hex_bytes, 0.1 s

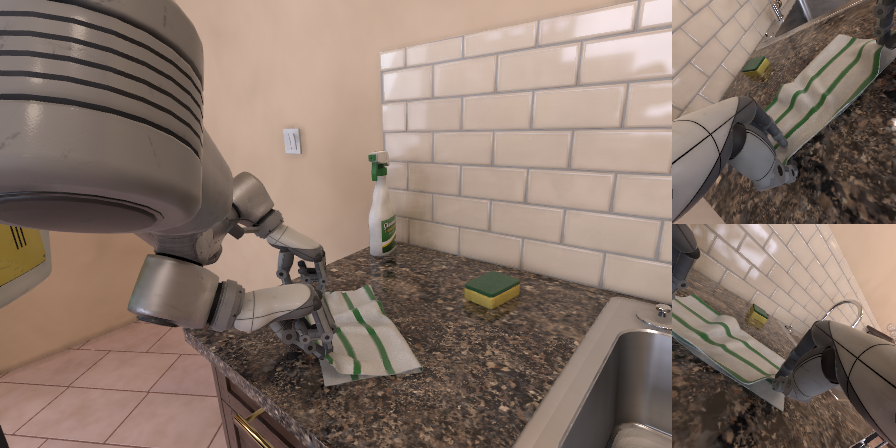R -41 332 491, 44 89 11, 86 -46 22, 0, tips 17 43 134, 18 54 135, 7 49 68, -11 46 60. L -87 352 704, -2 100 -1, -100 -2 5, 17, tips 15 -27 134, 16 -74 135, 7 -47 80, -11 -44 71. Camera 1284, -2 28 96, 100 7 0

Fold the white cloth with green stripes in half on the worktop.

800800800800800800FFF8008008008008008008008008008008008008017FD80C800800800D63800800800800800800800800800800800800
